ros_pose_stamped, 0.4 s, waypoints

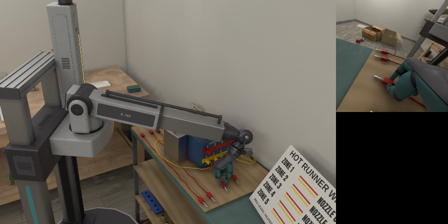R 698 -95 876, 10 -29 -95, -94 -33 0, 0, tips 15 39 120, 16 63 122, 7 34 79, -8 29 71, -16 31 62. Base. Camera 555 -1292 1884, -8 87 -48, 99 10 1
pose: {position: {x: 0.6981, y: -0.0954, z: 0.8755}, orientation: {x: 0.805, y: -0.572, z: 0.127, w: 0.091}}
gripper: {position: 0.0000}
thumb: {thumb_x: 0.0151, thumb_y: 0.0389, thumb_z: 0.1204}
index: {index_x: 0.0159, index_y: 0.0629, index_z: 0.1222}
middle: {middle_x: 0.0069, middle_y: 0.0337, middle_z: 0.0792}
ring: {ring_x: -0.0081, ring_y: 0.0294, ring_z: 0.0712}
little: {little_x: -0.0164, little_y: 0.0306, little_z: 0.0619}
base: {forward: 0.0000, left: 0.0000, turn_left: 0.000}

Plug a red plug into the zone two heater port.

pose: {position: {x: 0.6989, y: -0.0926, z: 0.8805}, orientation: {x: 0.820, y: -0.552, z: 0.126, w: 0.083}}
thumb: {thumb_x: 0.0214, thumb_y: 0.0745, thumb_z: 0.0970}
index: {index_x: 0.0240, index_y: 0.0224, index_z: 0.1013}
middle: {middle_x: 0.0067, middle_y: 0.0320, middle_z: 0.0729}
ring: {ring_x: -0.0080, ring_y: 0.0288, ring_z: 0.0649}
little: {little_x: -0.0166, little_y: 0.0312, little_z: 0.0575}
base: {forward: 0.0000, left: 0.0001, turn_left: 0.000}
